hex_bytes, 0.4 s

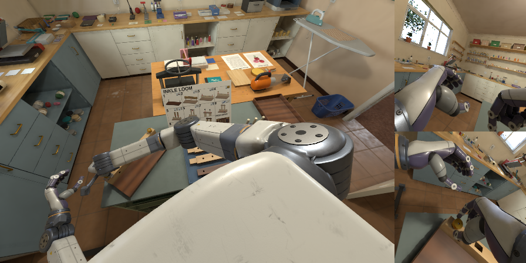R -439 654 193, -4 100 -2, -95 -3 31, 17, tips 11 25 125, 19 69 125, 7 45 69, -10 42 62, -22 41 55. L -553 604 174, 12 31 94, 79 55 -28, 46, tips 15 -16 124, 20 -77 125, 4 -77 125, -13 -78 121, -28 -80 109. Base. Camera 1611, 0 83 56, 100 0 0

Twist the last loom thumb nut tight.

800800800800800800FFF7E58977F782676F7EE800800800800800800800800800800800800800800800846800800800800800800800800800800800800800800800800800800
